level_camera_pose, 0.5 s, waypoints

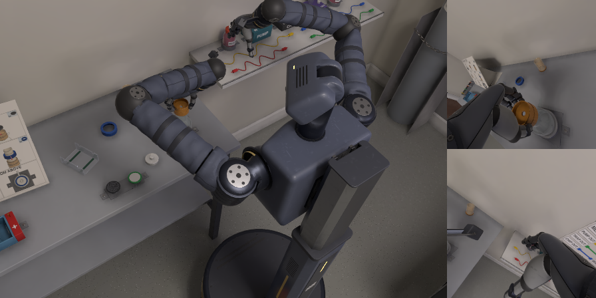R 134 931 1189, 0 100 0, -58 0 82, 96, tips 15 -12 123, 21 106 124, 4 106 125, -13 107 122, -28 104 102. L -57 1092 1045, 0 100 0, 99 0 -16, 46, tips 16 -18 124, 22 -79 125, 4 -79 126, -12 -72 122, -27 -74 109. Base. Camera 2063, 6 78 62, 100 -8 0
R533733547500600500442500582096t500500500i500500500m500500500r500500500l500500500 L486773511500600500599500484046t500500500i500500500m500500500r500500500l500500500 B500500500

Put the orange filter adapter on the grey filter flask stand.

L486776511500600500599500484031t501480495i499512498m500510498
